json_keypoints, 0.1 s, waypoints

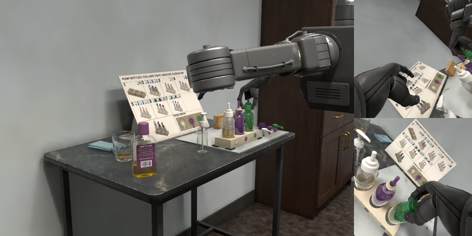R 441 -126 142, 0 -1 -100, 99 12 0, 26, tips 12 19 104, 20 56 105, 6 58 105, -8 36 47, -18 35 43. L 474 140 222, 48 -43 -77, -57 52 -64, 25, tips 6 -21 104, 17 -79 105, 5 -37 53, -9 -36 47, -17 -35 42. Base. Camera -310 1153 397, 65 -73 -20, -75 -66 -1
{"right": {"points": [441.1, -124.7, 262.2, 418.9, -129.0, 142.2, 464.1, -123.3, 142.2], "thumb": [11.7, 19.3, 104.3], "index": [19.7, 56.4, 105.0], "middle": [6.1, 58.5, 104.7], "ring": [-8.1, 36.4, 47.0], "little": [-18.0, 35.3, 42.9]}, "left": {"points": [416.7, 191.6, 313.9, 461.4, 151.8, 207.5, 486.7, 128.8, 236.1], "thumb": [5.9, -20.8, 104.1], "index": [17.4, -78.5, 104.8], "middle": [5.0, -37.4, 52.6], "ring": [-8.7, -36.0, 47.1], "little": [-17.4, -35.0, 42.4]}, "base": [0.0, 0.0, 0.000]}

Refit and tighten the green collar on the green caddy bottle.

{"right": {"points": [443.3, -125.5, 260.2, 431.1, -117.5, 140.1, 454.5, -137.8, 140.4], "thumb": [15.3, 40.3, 98.2], "index": [19.3, 48.5, 103.1], "middle": [5.3, 45.7, 100.8], "ring": [-8.2, 36.6, 46.7], "little": [-18.0, 35.1, 43.6]}, "left": {"points": [416.9, 191.9, 314.2, 461.6, 151.9, 207.9, 486.9, 128.9, 236.5], "thumb": [6.0, -20.9, 104.1], "index": [17.4, -78.4, 104.8], "middle": [5.0, -37.4, 52.5], "ring": [-8.1, -34.3, 47.5], "little": [-17.7, -34.0, 43.4]}, "base": [-0.1, -0.2, 0.000]}
